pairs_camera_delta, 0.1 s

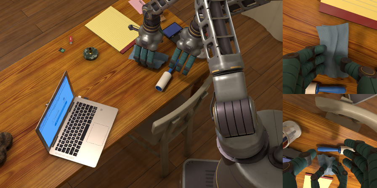R 211 -174 1966, -16 47 87, -43 76 -49, 89, tips 0 -60 232, 37 58 234, 0 57 235, -37 58 235. L 41 -197 2088, -3 54 84, 45 -75 49, 30, tips 0 29 231, 37 -28 234, 0 -29 234, -37 -29 234. Camera 1679, 2 -54 -84

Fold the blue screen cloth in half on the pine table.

R: position x=+0 y=+0 z=+1 grip=+1 thumb thumb_x=+0 thumb_y=-1 thumb_z=+0 index index_x=+0 index_y=+0 index_z=+0 middle middle_x=+0 middle_y=+0 middle_z=+0 ring ring_x=+0 ring_y=+0 ring_z=+0 | L: position x=+1 y=+1 z=+5 rotation rx=+0.0 ry=+0.0 rz=+0.0 grip=-14 thumb thumb_x=+0 thumb_y=-9 thumb_z=-3 index index_x=+0 index_y=+4 index_z=-1 middle middle_x=+0 middle_y=+4 middle_z=-1 ring ring_x=+0 ring_y=+4 ring_z=-1
